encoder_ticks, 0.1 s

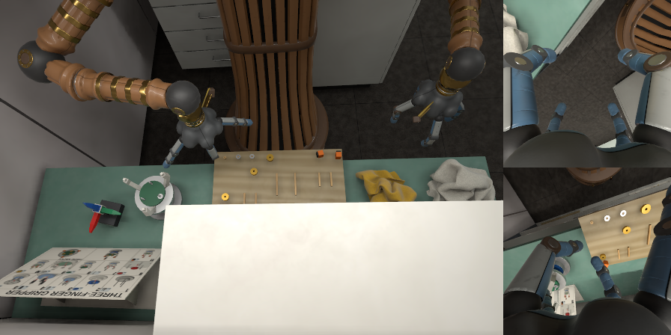R joints 61 69 -109 136 62 -93 49, 446 -190 179, 1 0 -100, 88 47 1, 29, tips 0 -24 179, 145 0 158, 0 24 179, -146 0 157. L joints -59 -55 67 130 50 -97 104, 340 500 109, 0 0 -100, -1 -100 0, 150, tips 0 85 179, 85 0 179, 0 -84 179, -84 0 179. Torso joints 498. Base. Camera 861 50 1125, -33 -10 -94, -1 99 -10
2748,2831,810,3590,2748,994,2602,29,0,-24,179,145,0,158,0,24,179,-146,0,157,1374,1420,2813,3529,2613,944,3226,150,0,85,179,85,0,179,0,-84,179,-84,0,179,498,0,0,2048

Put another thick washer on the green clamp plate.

2716,2791,764,3563,2689,1008,2625,30,0,-24,179,146,0,158,0,25,179,-146,0,157,1375,1420,2812,3529,2613,944,3226,150,0,85,179,84,0,179,0,-85,179,-85,0,179,498,0,0,2048
